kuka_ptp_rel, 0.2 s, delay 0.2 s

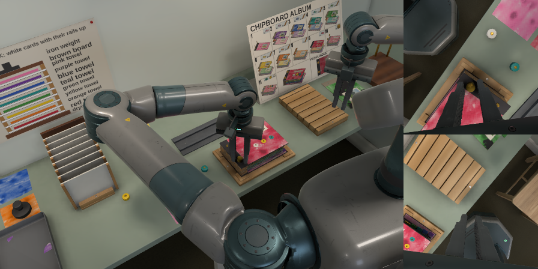R joints 95 53 -85 124 -82 95 -60, 492 -252 166, -1 1 -100, -74 -67 0, 16. L joints 97 29 -103 122 -90 79 59, 481 87 76, 0 0 -100, 56 83 0, 26. Torso joints 626. Camera -182 380 966, 66 -18 -73, -33 -94 -7

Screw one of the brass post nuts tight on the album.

R: PTP_REL {A1 0.09, A2 0.01, A3 0.05, A4 -0.01, A5 0.11, A6 0.06, A7 -0.01}
L: PTP_REL {A1 0.31, A2 0.01, A3 -0.17, A4 0.01, A5 0.23, A6 -0.21, A7 24.53}
SET_torso({t1 -0.9})
